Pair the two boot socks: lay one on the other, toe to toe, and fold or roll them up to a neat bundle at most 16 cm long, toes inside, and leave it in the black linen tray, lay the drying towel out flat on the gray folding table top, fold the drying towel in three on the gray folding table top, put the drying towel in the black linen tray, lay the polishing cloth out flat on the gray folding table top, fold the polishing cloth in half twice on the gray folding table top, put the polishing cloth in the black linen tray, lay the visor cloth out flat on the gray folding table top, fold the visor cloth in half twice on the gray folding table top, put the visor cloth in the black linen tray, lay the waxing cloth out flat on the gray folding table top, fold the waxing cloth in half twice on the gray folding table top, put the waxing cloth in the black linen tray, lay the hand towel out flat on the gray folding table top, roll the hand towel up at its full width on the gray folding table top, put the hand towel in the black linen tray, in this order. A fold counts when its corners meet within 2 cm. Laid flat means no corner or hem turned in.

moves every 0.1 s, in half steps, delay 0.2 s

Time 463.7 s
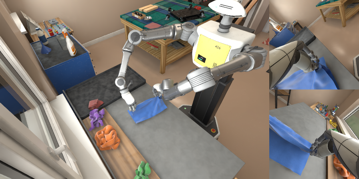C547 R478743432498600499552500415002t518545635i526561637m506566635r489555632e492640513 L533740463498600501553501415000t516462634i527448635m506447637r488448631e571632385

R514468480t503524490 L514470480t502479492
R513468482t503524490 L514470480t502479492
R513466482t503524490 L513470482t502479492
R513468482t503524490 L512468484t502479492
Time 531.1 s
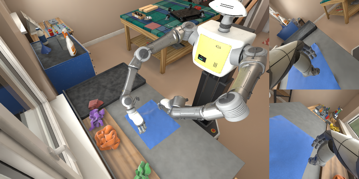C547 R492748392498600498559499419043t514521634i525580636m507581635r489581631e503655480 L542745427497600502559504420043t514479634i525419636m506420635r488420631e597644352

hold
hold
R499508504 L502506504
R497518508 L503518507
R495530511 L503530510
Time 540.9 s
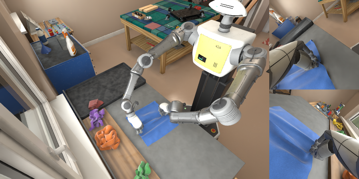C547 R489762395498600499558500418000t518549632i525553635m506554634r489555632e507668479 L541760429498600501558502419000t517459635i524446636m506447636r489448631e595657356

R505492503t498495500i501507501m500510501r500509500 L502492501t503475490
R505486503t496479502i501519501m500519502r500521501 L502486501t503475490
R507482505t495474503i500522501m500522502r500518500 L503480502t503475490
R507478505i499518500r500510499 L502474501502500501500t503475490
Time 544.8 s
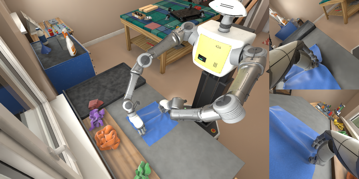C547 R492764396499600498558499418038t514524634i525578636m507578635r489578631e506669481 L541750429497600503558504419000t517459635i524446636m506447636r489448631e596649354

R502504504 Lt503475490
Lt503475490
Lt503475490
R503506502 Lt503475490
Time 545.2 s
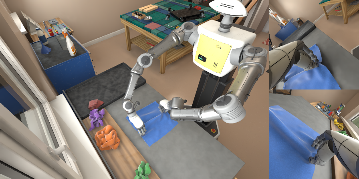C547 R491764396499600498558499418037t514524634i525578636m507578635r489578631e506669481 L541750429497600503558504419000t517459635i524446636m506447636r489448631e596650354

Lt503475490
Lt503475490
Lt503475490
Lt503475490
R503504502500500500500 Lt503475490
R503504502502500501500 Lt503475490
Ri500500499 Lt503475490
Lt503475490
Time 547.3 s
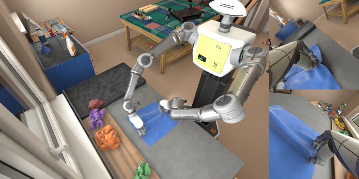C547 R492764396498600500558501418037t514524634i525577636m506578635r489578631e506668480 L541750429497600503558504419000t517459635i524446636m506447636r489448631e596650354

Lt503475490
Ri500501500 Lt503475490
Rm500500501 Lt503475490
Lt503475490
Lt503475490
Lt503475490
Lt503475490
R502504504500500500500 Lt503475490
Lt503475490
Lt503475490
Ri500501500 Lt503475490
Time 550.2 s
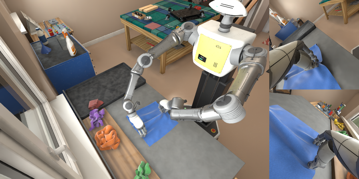C547 R491765396498600499558500418069t512510634i525593635m507596635r489592631e506669480 L541750429497600503558504419000t517459635i524446636m506447636r489448631e596650354

Rt500503500i500497500m500494500r500495500 Lt503475490
Rt500502500r500495500 Lt503475490
Rt500501500 Lt503475490
Rm500497501r500497500 Lt503475490
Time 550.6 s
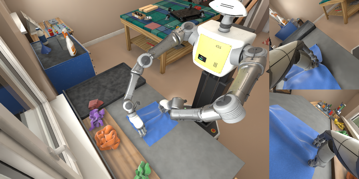C547 R491765396498600499558500418059t513514634i525590635m507590635r489587631e507669480 L541750429497600503558504419000t517459635i524446636m506447636r489448631e596650354

R504504505 Lt503475490
Lt503475490
Lt503475490
R502504504r500499500 Lt503475490
Lt503475490
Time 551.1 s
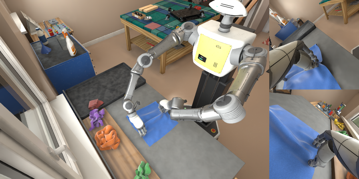C547 R491764396498600499558500418058t513514634i525589635m507588635r489583631e506669480 L541750429497600503558504419000t517459635i524446636m506447636r489448631e596650354

Lt503475490
Lt503475490
Lt503475490
Lt503475490
Lt503475490
Lt503475490
Lt503475490
Lt503475490
Lt503475490
Lt503475490
Rt500500499 Lt503475490
Rt500498500i500501500m500501500r500503500 Lt503475490
Rt499494500i500504500m500504500r500509500 Lt503475490
Rt499492500i500506500m500507500r500513500 Lt503475490
Rt499493500i500506500m500507501 Lt503475490
Rt499494500i500505500m499507501 Lt503475490
Ri500504500m499506501 Lt503475490
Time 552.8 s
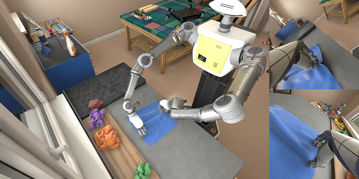C547 R491765396498600499558500418064t512510634i525592635m507590635r489591631e506669480 L541750429497600503558504419000t517459635i524446636m506447636r489448631e596650354

Rt500497500i500503500m499506501 Lt503475490
Ri500501500 Lt503475490
Ri500499500m500505501 Lt503475490
Rt500499500 Lt503475490
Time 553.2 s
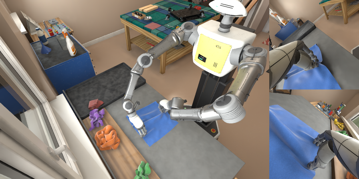C547 R491765396498600499558500418075t511504634i525597635m506595635r489596631e506669480 L541750429497600503558504419000t517459635i524446636m506447636r489448631e596650354

Rt500501500 Lt503475490
R505504503 Lt503475490
Lt503475490
Rt500501500m501504501 Lt503475490
Lt503475490
Rt500501500m501504502 Lt503475490
Rt500501500 Lt503475490
Lt503475490
R505506503 Lt503475490
Lt503475490
Lt503475490
Lt503475490
Lt503475490
Lt503475490
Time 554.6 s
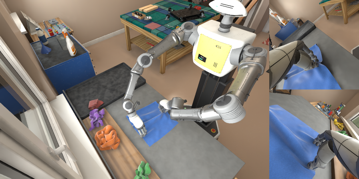C547 R491765396498600498557500418073t511506634i525596635m506596635r489596631e506669481 L541750429497600503558504419000t517459635i524446636m506447636r489448631e596650354

Rm500503501 Lt503475490
Lt503475490
Rm500503500 Lt503475490
Lt503475490
Lt503475490
Lt503475490
Lt503475490
Lt503475490
Lt503475490
Rm501502501 Lt503475490
Lt503475490
Lt503475490
Lt503475490
Lt503475490
Rm500502502 Lt503475490
Lt503475490
Lt503475490
Lt503475490
Lt503475490
Lt503475490
Lt503475490
Rm501503500 Lt503475490
Lt503475490
Lt503475490
Lt503475490
Rm500502501 Lt503475490
Lt503475490
Lt503475490
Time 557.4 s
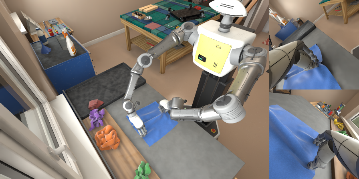C547 R491765396498600498557500418073t511506634i525596635m506596635r489596631e506669481 L541750429497600503558504419000t517459635i524446636m506447636r489448631e596650354

Lt503475490
Lt503475490
Lt503475490
Lt503475490
Lt503475490
Lt503475490
Lt503475490
Lt503475490
Lt503475490
Lt503475490
Rt501504500i500496500m500497501r500496500 Lt503475490
Rt501507500i500493500m500493500r500493500 Lt503475490
R505504503t502510500i500490500m500490500r500490500 Lt503475490
Rt502511500i500490500m500488500r500489500 Lt503475490
R502504504t502511500i500489500m500488500r500489500 Lt503475490
Rt502510500i500489500m500488500r500489500 Lt503475490
Rt501509500i500488500m500489500r500489500 Lt503475490
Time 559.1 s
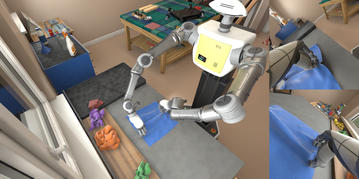C547 R492765396498600499558500418056t513514634i525586635m506588635r489586631e506669480 L541750429497600503558504419000t517459635i524446636m506447636r489448631e596650354

Rt501509500i500490500m500489500r500495500 Lt503475490
Rt501509500i500495500m500496500r500495500 Lt503475490
R504502505t500503500i500496500m500496500 Lt503475490
Rt501503500 Lt503475490
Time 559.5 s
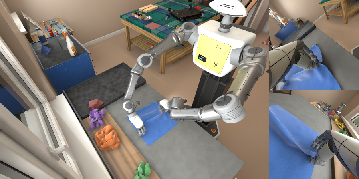C547 R491764396498600499558500418032t514525634i525574636m506574635r489573631e506669480 L541750429497600503558504419000t517459635i524446636m506447636r489448631e596650354

R503504502t500501500m500499500r500497500 Lt503475490
Rt500506499i500496499m500499500r500495500 Lt503475490
R502502504t501510497i499494498m500498499r500495500 Lt503475490
Rt501510497i499494498m500497499 Lt503475490
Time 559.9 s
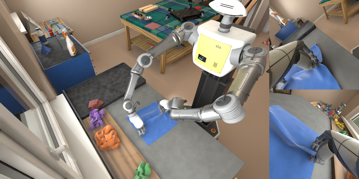C547 R492764396498600499558500418025t515529634i525570636m506570635r489570631e506668480 L541750429497600503558504419000t517459635i524446636m506447636r489448631e596650354

R502502504t500507498r500498500 Lt503475490
R503502502t499503500i500498500 Lt503475490
Rt499501500 Lt503475490
Rt499501500r500499500 Lt503475490
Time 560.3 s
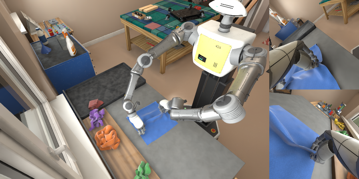C547 R491765396498600499558501418011t517538632i524565634m506568634r489565631e506669480 L541750429497600503558504419000t517459635i524446636m506447636r489448631e596650354

R502502504t499500500 Lt503475490
Rt499498501i500501501m500500501r500499500 Lt503475490
R502504504t499497501r500499500 Lt503475490
Rt499496501 Lt503475490
Rt499497501r500498500 Lt503475490
R502504504t499497501 Lt503475490
Ri501502501 Lt503475490
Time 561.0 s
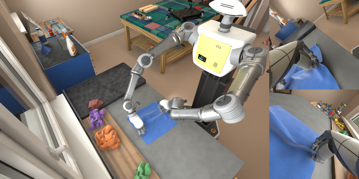C547 R491765396498600499558500418013t516536633i524564634m506567634r489563631e507669480 L541750429497600503558504419000t517459635i524446636m506447636r489448631e596650354

Rm500500501 Lt503475490
Rt499497501 Lt503475490
Lt503475490
Lt503475490
Lt503475490
Lt503475490
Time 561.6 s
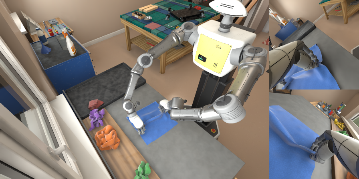C547 R491765396498600499558500418014t516535633i525564635m506567635r489561631e507669480 L541750429497600503558504419000t517459635i524446636m506447636r489448631e596650354

Lt503475490
Rt500499500i500501500 Lt503475490
R502504504t500503500i500499500m500498500 Lt503475490
R501502506t500507498i499496499 Lt503475490
Rt500507498m500498499 Lt503475490
R503502507t500507498i500496499m500498499r500499500 Lt503475490
R501502508t500504499m500498500 Lt503475490
R500500507t500504499 Lt503475490
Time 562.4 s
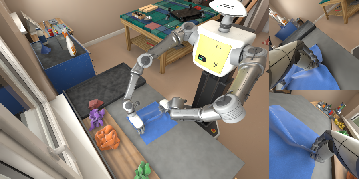C547 R491765396498600499558501418007t517540632i524561634m506565634r489561631e506669480 L541750429497600503558504419000t517459635i524446636m506447636r489448631e596650354

R500502507t500503499r500499500 Lt503475490
R500502507t500503500m500498500 Lt503475490
R500502507t499503500 Lt503475490
R500502507t500503500i499498500r500499500 Lt503475490
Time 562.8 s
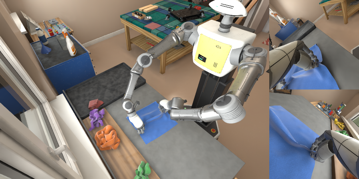C547 R491765397498600499558500418004t517542632i525560634m506564634r489560631e506669481 L541750429497600503558504419000t517459635i524446636m506447636r489448631e596649354

Rt500504499i499497500m500497500r500498500 Lt503475490
Rt500504499 Lt503475490
Rt500504499i500496499r500498500 Lt503475490
Rt500505498m500497499 Lt503475490
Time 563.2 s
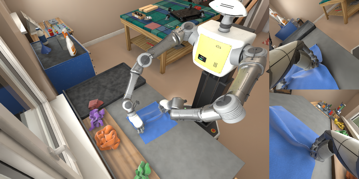C547 R491765398498600499558500418003t517542633i524560635m507563635r489558631e506668481 L541750429497600503558504419000t517459635i524446636m506447636r489448631e596650354

Rt500505498m500496499 Lt503475490
Rt500508497i499494498m500495499r500499500 Lt503475490
Rt501515494i498491496m499494498 Lt503475490
Rt501516494i498491496m499494498 Lt503475490
Rt501516494 Lt503475490
Rt501515494 Lt503475490
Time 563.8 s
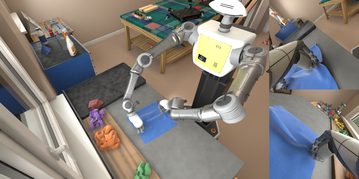C547 R490765398498600499558500418002t517542632i524559635m507562635r489557631e506668481 L541750429497600503558504419000t517459635i524446636m506447636r489448631e596650354

Rt501515494i499490496 Lt503475490
Rt501515494m500494498 Lt503475490
Rt501514494 Lt503475490
R502502504t501514494 Lt503475490
R502498504t501514495 Lt503475490
R500494503t501514495 Lt503475490
R499488502t501515495r500499500 Lt503475490
R500482500t501515494 Lt503475490
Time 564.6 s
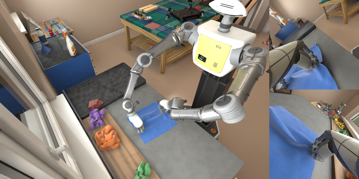C547 R490765398498600499558501418000t518544632i525559634m506561635r489556631e506668482 L541750429497600503558504419000t517459635i524446636m506447636r489448631e596650354

R503478500t501515494i498489496m500495498 Lt503475490
R503478500t501515494m500494498 Lt503475490
R502478501t501515494 Lt503475490
R503480500t501515494r500499500 Lt503475490
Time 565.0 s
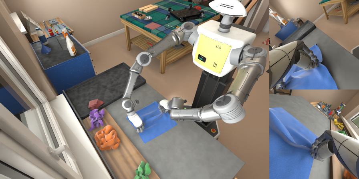C547 R490762398498600499558501418000t518545632i525560635m506560635r489556631e505666482 L541750429497600503558504419000t517459635i524446636m506447636r489448631e596649354

R501480498t501516494i498488496 Lt503475490
R498480499498500499500t501516494 Lt503475490
R500482500t501516494 Lt503475490
R502488501t501517493i498488495m500494497r500499500 Lt503475490
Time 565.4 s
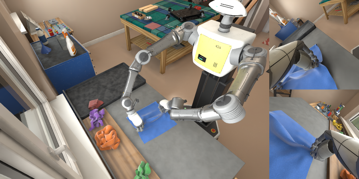C547 R490758397498600499558501418000t518544633i524559635m506560635r489555631e503662482 L541750429497600503558504419000t517459635i524446636m506447636r489448631e596649354

Rt501517493 Lt503475490
Rt501517493 Lt503475490
Rt501517493 Lt503475490
Rt501517493 Lt503475490
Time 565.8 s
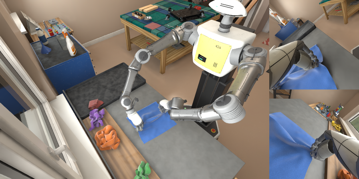C547 R489756397498600499558500418000t518544633i524559635m506560635r489554631e503661483 L541750429497600503558504419000t517459635i524446636m506447636r489448631e596649354

Rt501517493 Lt503475490
R502492504t501517493 L502494504t503475490
R503486507t501517493 L500488507t503475490
R499478512t501517493 L496480512t503475490
R497474515t501517493 L495474518t503475490
R495470518t501517493 L494470523t503475490
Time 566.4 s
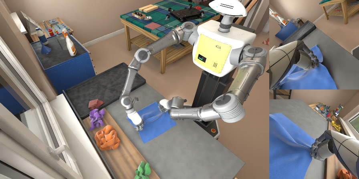C547 R489754397498600499558500418000t518544633i524559635m506560635r489554631e502660483 L540749430497600503558504419000t517459635i524446636m506447636r489448631e595648354

R492468519t501517493 L494468523t503475490
R492468519t501517493 L493468520t503475490
R490470518t501517493 L492470519t503475490
R492470519t501517493 L491472520t503475490
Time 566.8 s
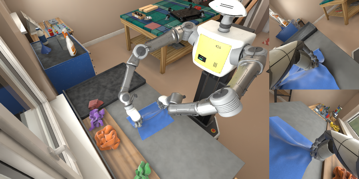C547 R487748401498600498558500418000t518544633i524559635m506560635r489554631e500654487 L538743434497600503558504419000t517459635i524446636m506447636r489448631e591642357

R489470519t501517493 L491472520t503475490
R488470521t501517493 L489470522t503475490
R487472522t501517493 L489472522t503475490
R489474522t501517493 L488472521t503475490
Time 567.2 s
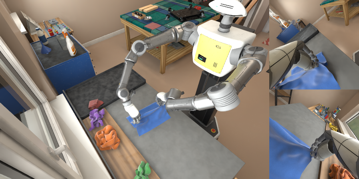C547 R485742405498600498557500418000t518544633i524559635m506560635r489554631e497649491 L536737438497600502558504419000t517459635i524446636m506447636r489448631e588636360

R488474524t501517493 L487472522t503475490
R489474522t501517493 L487472522t503475490
R489474522t501517493 L488476521t503475490
R489476522t501517493 L487478522t503475490
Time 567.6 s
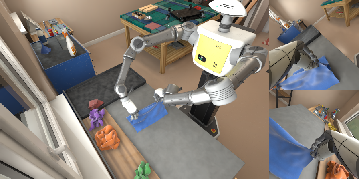C547 R481737409498600498558500418000t518544633i524559635m506558634r489554631e496645496 L532731442497600503558504419000t517459635i524446636m506447636r489448631e585631364

R488478524t501517493 L488480524t503475490
R487482525t501517493 L487480525t503475490
R484482526t501517493 L486480524t503475490
R484482526t501517493 L486482527t503475490e487504518
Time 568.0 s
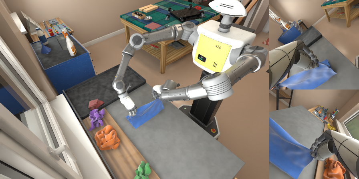C547 R478733414498600498558500418000t518544633i524559635m506558634r489554631e494641500 L529727447497600503558504419000t517459635i524446636m506447636r489448631e582627368

R484482526t501517493 L486484527t503475490
R484482526t501517493 L486486527t503475490
R484484526t501517493 L484486526t503475490
R486486524t501517493 L487488522t503475490
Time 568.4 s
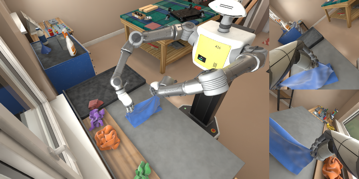C547 R474729419498600498558500418000t518544633i524559635m506558634r489554631e493639505 L525724452497600502558504419000t517459635i524446636m506447636r489448631e579625373

R490490518t501517493 L491492520t503475490
R495492511t501517493 L494494513t503475490
Rt501517493 Lt503475490
Rt501517493 Lt503475490
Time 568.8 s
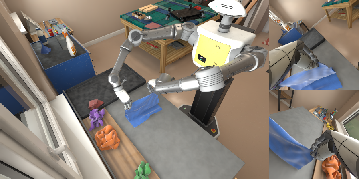C547 R471727424498600498558500418000t518544633i524559635m506558634r489554631e493638508 L522722457497600502558504419000t517459635i524446636m506447636r489448631e576624377

Rt501517493 Lt503475490
Rt501517493 Lt503475490
Rt501517493 Lt503475490
Rt501517493 Lt503475490
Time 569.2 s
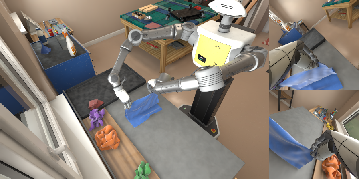C547 R471727424498600499558500418000t518544633i524559635m506558634r489554631e493637508 L521722457497600503558504419000t517459635i524446636m506447636r489448631e576624377

Rt501517493 Lt503475490
Rt501517493 Lt503475490
Rt501517493 Lt503475490
Rt501517493 Lt503475490
R504498498t501517493 L506498499t503475490
Rt501517493 Lt503475490
Rt501517493 Lt503475490
Rt501517493 Lt503475490
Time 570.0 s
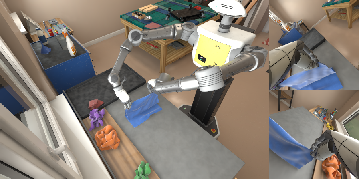C547 R471727424498600499558500418000t518544633i524559635m506558634r489554631e493638508 L522722457497600503558504419000t517459635i524446636m506447636r489448631e576624377

Rt501517493 Lt503475490
R504494501t501517493 L503496500t503475490
R506488499t501517493 L504488498t503475490
R505478496t501517493 L506478495t503475490
R507466493t501517493e502478490 L510466492t503475490e512490484
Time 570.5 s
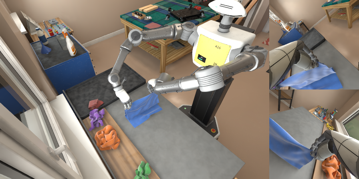C547 R471727424498600499558500418000t518544633i524559635m506558634r489554631e493637508 L522722457497600502558504419000t517459635i524446636m506447636r489448631e576624377

R511458491t501517493 L510458490t503475490
R512454489t501517493 L511454488t503475490
R511456488t501517493 L511454488t503475490
R511456488t501517493 L510454490t503475490
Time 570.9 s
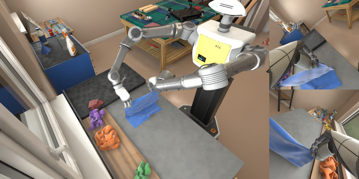C547 R472720422498600498558500418000t518544633i524559635m506558634r489554631e493632508 L523714455497600503558504419000t517459635i524446636m506447636r489448631e578620375

R512454489t501517493 L511456488t503475490
R514454488t501517493 L513456485t503475490
R515456486t501517493 L516456484t503475490
R516458484t501517493 L514456483t503475490
